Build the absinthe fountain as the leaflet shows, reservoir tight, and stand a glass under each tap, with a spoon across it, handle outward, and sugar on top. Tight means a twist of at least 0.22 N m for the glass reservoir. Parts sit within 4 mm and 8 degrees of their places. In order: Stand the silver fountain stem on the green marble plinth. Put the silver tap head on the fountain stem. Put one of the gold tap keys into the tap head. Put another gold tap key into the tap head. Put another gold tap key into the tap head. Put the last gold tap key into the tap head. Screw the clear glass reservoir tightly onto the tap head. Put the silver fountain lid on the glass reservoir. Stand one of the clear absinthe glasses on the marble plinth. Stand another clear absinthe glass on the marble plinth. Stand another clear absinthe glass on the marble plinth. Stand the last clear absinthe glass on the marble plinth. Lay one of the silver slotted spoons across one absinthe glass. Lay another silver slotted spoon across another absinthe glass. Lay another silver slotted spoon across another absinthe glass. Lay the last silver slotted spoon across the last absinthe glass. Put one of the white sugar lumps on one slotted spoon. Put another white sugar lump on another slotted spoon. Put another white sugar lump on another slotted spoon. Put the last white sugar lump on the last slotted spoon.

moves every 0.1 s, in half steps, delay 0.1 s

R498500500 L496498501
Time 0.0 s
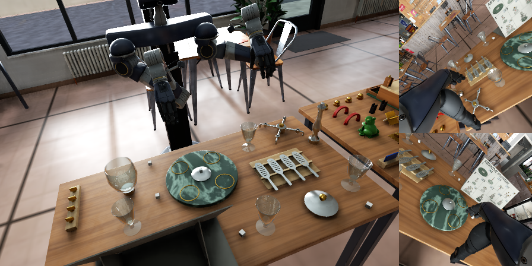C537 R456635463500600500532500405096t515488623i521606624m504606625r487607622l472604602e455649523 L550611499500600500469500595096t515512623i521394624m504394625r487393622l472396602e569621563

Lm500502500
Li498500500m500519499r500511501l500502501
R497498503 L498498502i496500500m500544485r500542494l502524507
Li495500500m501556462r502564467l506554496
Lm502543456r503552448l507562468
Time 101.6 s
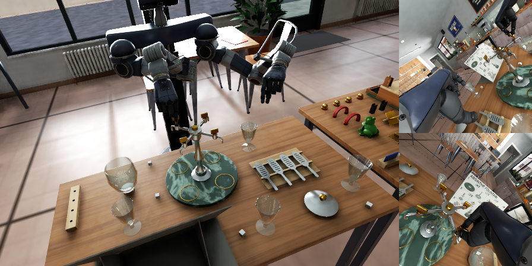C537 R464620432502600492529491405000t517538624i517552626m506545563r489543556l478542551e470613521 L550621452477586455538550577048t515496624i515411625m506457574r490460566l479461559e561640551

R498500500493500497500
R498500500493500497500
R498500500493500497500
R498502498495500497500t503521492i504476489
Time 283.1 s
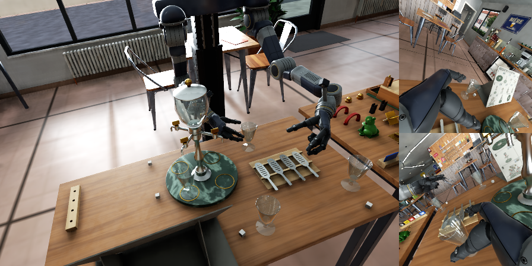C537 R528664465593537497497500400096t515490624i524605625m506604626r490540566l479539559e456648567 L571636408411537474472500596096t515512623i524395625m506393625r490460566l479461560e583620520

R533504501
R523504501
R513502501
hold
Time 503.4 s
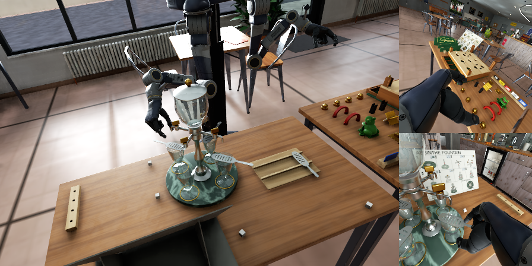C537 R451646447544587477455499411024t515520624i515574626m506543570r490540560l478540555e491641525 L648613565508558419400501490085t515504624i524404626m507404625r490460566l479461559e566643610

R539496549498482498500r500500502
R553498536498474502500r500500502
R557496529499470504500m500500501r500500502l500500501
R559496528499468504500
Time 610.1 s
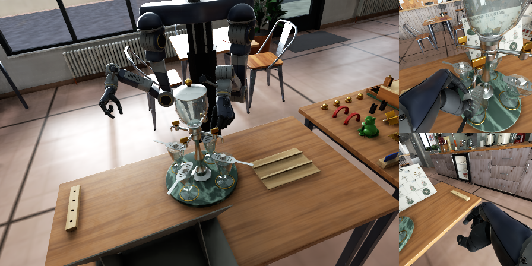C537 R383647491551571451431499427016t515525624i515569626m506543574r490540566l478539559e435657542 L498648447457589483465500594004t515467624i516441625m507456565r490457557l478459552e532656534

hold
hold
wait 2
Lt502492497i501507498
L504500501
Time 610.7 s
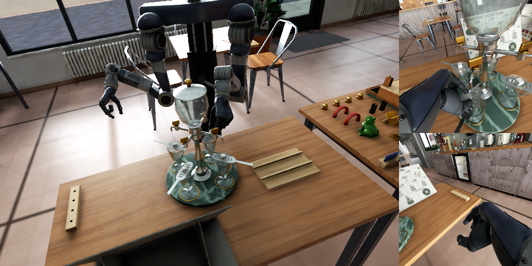C537 R383647491551571451431499427016t515525624i515569626m506543574r490540566l478539559e435657542 L497648446456588483465500594004t515467624i516441625m507456565r490457557l478459552e532656534

hold
hold
hold
L498500502
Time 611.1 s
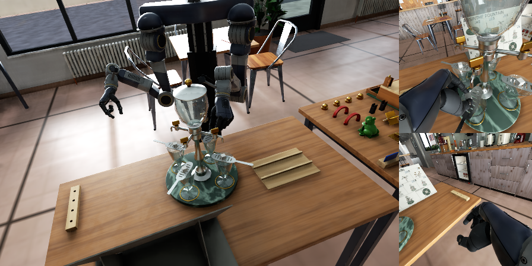C537 R383647491551571451431499427016t515525624i515569626m506543574r490540566l478539559e435657542 L497648446456588483465500594004t516467624i516441626m507456565r490457557l478459552e532656534

L497502503
L492506502
L490508502
L493510504
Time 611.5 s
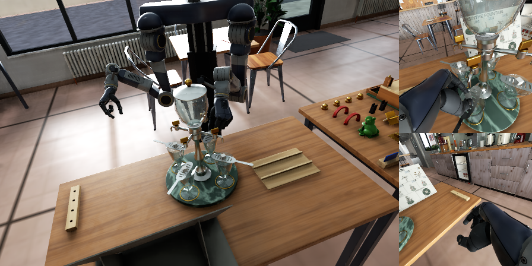C537 R383647491551571451431499427016t515525624i515569626m506543574r490540566l478539559e435657542 L496649446456588483465500594004t516467624i516441626m507456565r490457557l478459552e532656534

L497508503t500493498
L498506502
L500504502
L500502502
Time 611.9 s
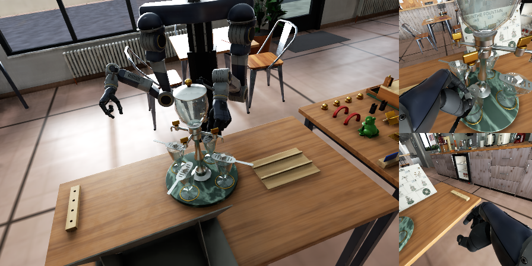C537 R383647491551571451431499427016t515525624i515569626m506543574r490540566l478539559e435657542 L495651446456588483465500594004t516467624i516441626m507456565r490457557l478459552e533656535

hold
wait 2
Lt500495499i501506499
Lt500498500i500502500
Lt500501500i500499500
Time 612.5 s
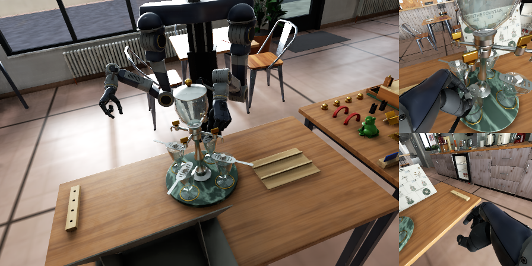C537 R383647491551571451431499427016t515525624i515569626m506543574r490540566l478539559e435657542 L495651447456588483465501594004t516467624i516441626m507456565r490457557l478459552e533657536

Lt500502500i500498500
Lt500503499i499496499
Lt500504500i499495500
Lt500506500i500493499m500501503r500500503l500501502
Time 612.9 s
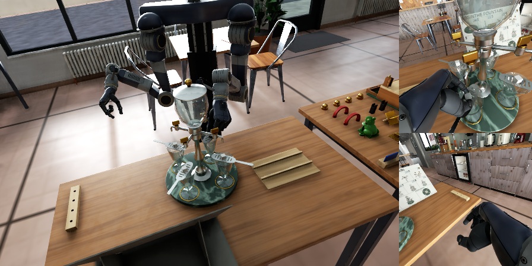C537 R383647491551571451431499427016t515525624i515569626m506543574r490540566l478539559e435657542 L495651446456588483465500594008t516469624i516439626m507456565r490457557l478459552e533657536

Lt500504501i500495500m500502504r500500504l501503503
Lm499501507r500502506l501502504
Lt499501500r500501504l501502503
Lm499499504l500500502
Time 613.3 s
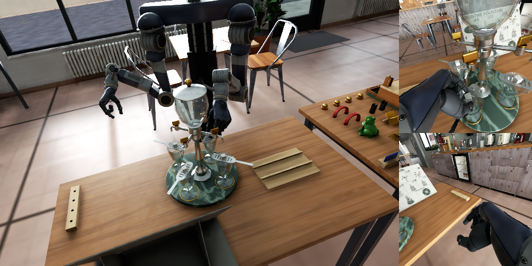C537 R383647491551571451431499427016t515525624i515569626m506543574r490540566l478539559e435657542 L495651447456588483465500594015t516475624i515432625m507457569r490458561l479461555e533657536

Lm500500502r500500502l500500502
Lm500499502l500500502
hold
Lr500501501l500500502
Lr500501501
hold
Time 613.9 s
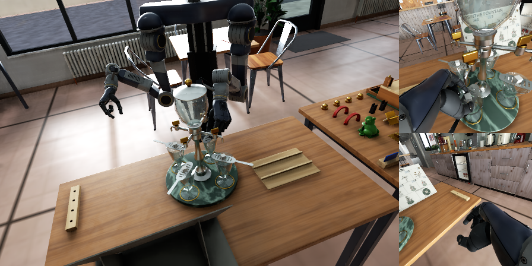C537 R383647491551571451431499427016t515525624i515569626m506543574r490540566l478539559e435657542 L495651446456588483465500594016t515475624i515432626m506456574r490460565l479461559e533657536

Lr500500501
L505494503
L509488506
L518478508
L529470512
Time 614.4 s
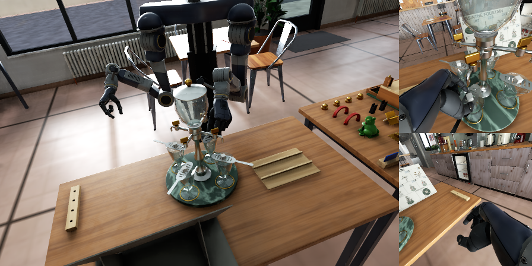C537 R383647491551571451431499427016t515525624i515569626m506543574r490540566l478539559e435657542 L496650447456588483465500594016t515475624i515432626m506456574r490460566l479461560e533656535

L546468515
L559470516
L571474518498498502500
L574478519
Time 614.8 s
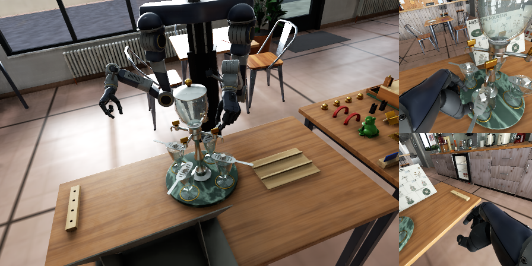C537 R383647491551571451431499427016t515525624i515569626m506543574r490540566l478539559e435657542 L505644449456588483465501594016t515475624i515432626m506456574r490460566l479461560e533656535

L548486514
L518494506
hold
hold
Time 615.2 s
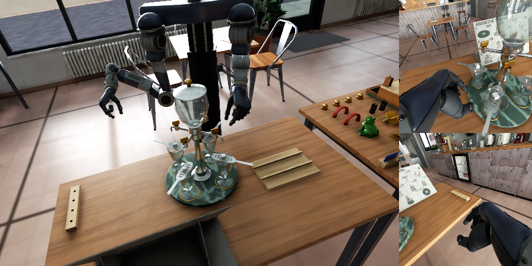C537 R383647491551571451431499427016t515525624i515569626m506543574r490540566l478539559e435657542 L515641452455588482464501593016t515475624i515432626m506456574r490460566l479461560e534657536

hold
hold
Rt500492500i500508500 L536494515499496504500t500509500i500491500
Rt500483500i500516500 L573488527495492507500t500517500i500483500
Rt500476500i500524500 L587486535494490509500t500524500i500476500
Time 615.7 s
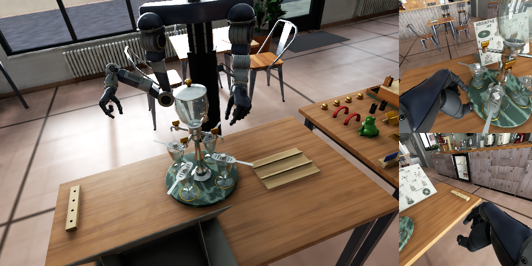C537 R383647491551571451431499427018t515524624i515570626m506544574r490540566l478539559e435657542 L517640453455587481463501593018t515476624i515430626m506456574r490460566l479461560e534657536

Rt500476500i500522500 L585486535494490509500t500524500i500477500
Ri500515500 L585488535496490511500
L583490533496488511500
L583490533494488511500
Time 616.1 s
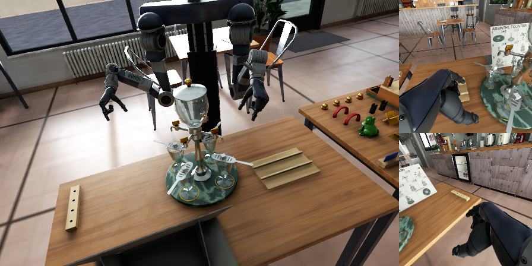C537 R383647491551571451431499427059t515497625i515597626m506544574r490540566l478539559e435657542 L536637460450583474456501590060t515504624i515402626m506456574r490460566l479461560e536657543

L583490533494490511500
L581490534494490509500
L572492530496490509500
L554494521497492507500
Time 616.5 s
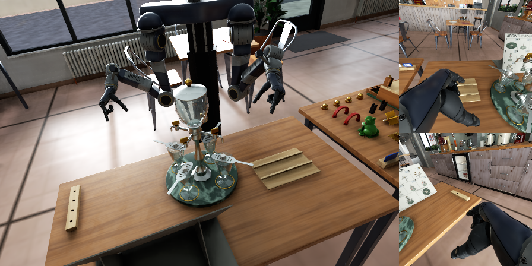C537 R383647491551571451431499427062t515494624i515599626m506544574r490540566l478539559e435657542 L554635466446577466449501586063t515506624i515401626m506456574r490460566l479461560e534657540

L534496513497496505500
L516498509498498502500
hold
hold
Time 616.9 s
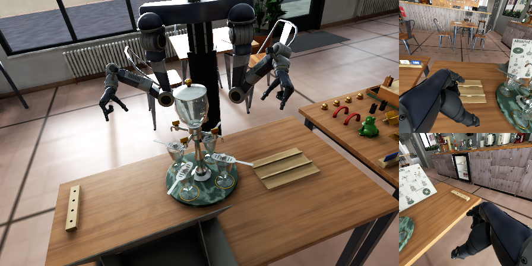C537 R383647491551571451431499427062t515494624i515599626m506544574r490540566l478539559e435657542 L562634469444574463445501584063t515506624i515401626m506456574r490460566l479461560e535657535

hold
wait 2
L498500500
hold
hold
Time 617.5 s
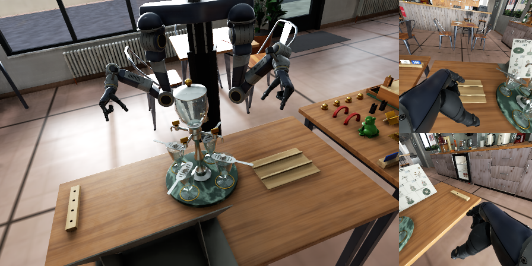C537 R383647491551571451431499427062t515494624i515599626m506544574r490540566l478539559e435657542 L562634469444574463445501584063t515506624i515401626m506456574r490460566l479461560e535657535

hold
hold
hold
hold
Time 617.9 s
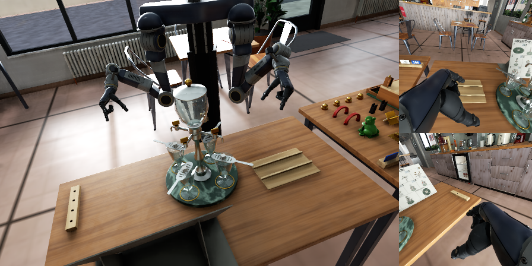C537 R383647491551571451431499427062t515494624i515599626m506544574r490540566l478539559e435657542 L562634469444574463445501584063t515506624i515401626m506456574r490460566l479461560e535657536

hold
hold
hold
hold
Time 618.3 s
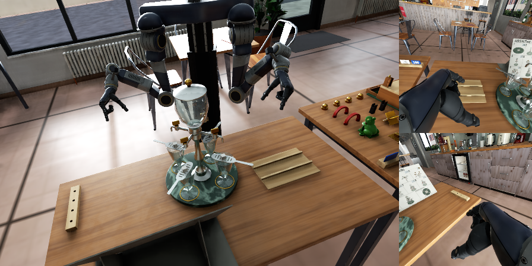C537 R383647491551571451431499427062t515494624i515599626m506544574r490540566l478539559e435657542 L562634469444574463445501584063t515506624i515401626m506456574r490460566l479461560e535657536

done
